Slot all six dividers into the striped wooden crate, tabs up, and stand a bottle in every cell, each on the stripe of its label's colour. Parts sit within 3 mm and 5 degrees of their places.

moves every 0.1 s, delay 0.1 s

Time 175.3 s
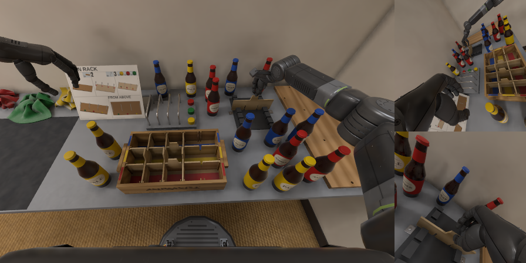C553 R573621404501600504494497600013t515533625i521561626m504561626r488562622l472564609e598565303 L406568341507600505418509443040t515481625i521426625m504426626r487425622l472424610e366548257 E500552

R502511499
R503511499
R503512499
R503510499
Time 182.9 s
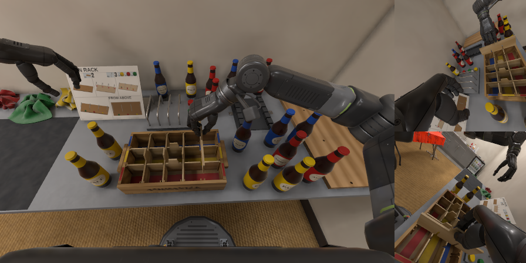C553 R504597324497600501400497494000t516538624i522553626m505554625r488549622l473551609e601562302 L406569342507600505418509443040t515481625i521426625m504426626r487425622l472424610e366548257 E500552

R502519499
R501511499
R501505499m500496498
hold
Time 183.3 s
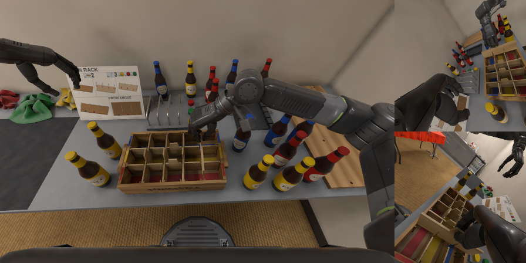C553 R504605323496600501400497494000t516538624i522553626m505554625r488549622l473551609e602566301 L406568342507600505418509443040t515481625i521426625m504426626r487425622l472424610e366548257 E500552

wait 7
R501500499
R501501499
R501503499501500501500
R502504500
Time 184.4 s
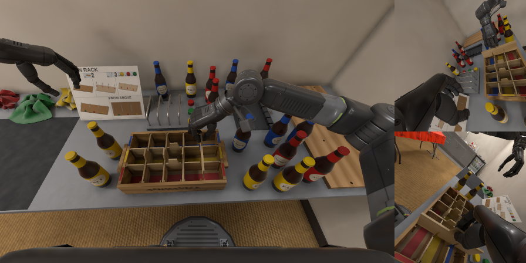C553 R504606323497600501400497494000t516538624i522553626m505554625r488549622l473551609e602566300 L406568342507600505418509443040t515481625i521426625m504426626r487425622l472424610e366548257 E500552

R502505500501501501500
R502504499
R501503498500500501500
R501502499500500501500
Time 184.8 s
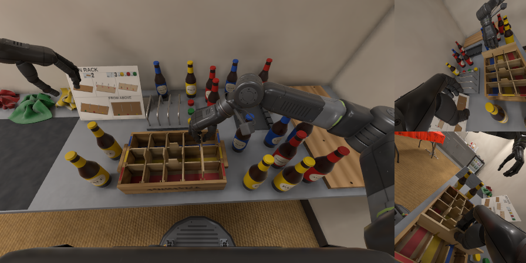C553 R504608324495600502400496495000t516538624i522553626m505554625r488549622l473551609e603568300 L406568342507600505418509443040t515481625i521426625m504426626r487425622l472424610e366548257 E500552

hold
hold
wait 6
R501500499
R501501499
